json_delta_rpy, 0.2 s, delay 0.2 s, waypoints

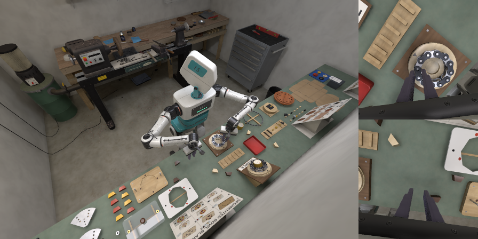R 388 -267 1010, 0 0 -100, 1 -100 0, 30. L 393 89 935, 0 0 -100, -69 -72 0, 20. Base. Camera 757 -598 2095, -52 32 -79, 54 84 -1

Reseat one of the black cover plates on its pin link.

{"right": {"position": {"x": 0.2, "y": -0.1, "z": 0.3}, "rotation": {"roll": -0.2, "pitch": 0.2, "yaw": -0.5}}, "left": {"position": {"x": 0.0, "y": 0.0, "z": -2.0}, "grip": 0.00}, "base": {"forward": 0.0, "left": 0.1, "turn_left": 0.0}}
